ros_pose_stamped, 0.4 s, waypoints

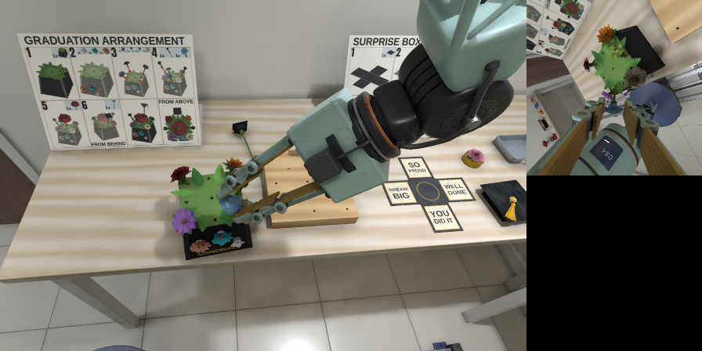R 543 -84 236, -42 53 -74, -3 -82 -57, 38. Base. Camera 340 -270 671, 50 35 -80, 63 -77 6
pose: {position: {x: 0.5432, y: -0.0840, z: 0.2357}, orientation: {x: -0.931, y: -0.052, z: 0.209, w: 0.296}}
gripper: {position: 0.0384}
base: {forward: 0.0000, left: 0.0000, turn_left: 0.000}

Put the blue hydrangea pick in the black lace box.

pose: {position: {x: 0.5208, y: -0.0714, z: 0.2058}, orientation: {x: -0.898, y: 0.158, z: 0.277, w: 0.303}}
gripper: {position: 0.0242}
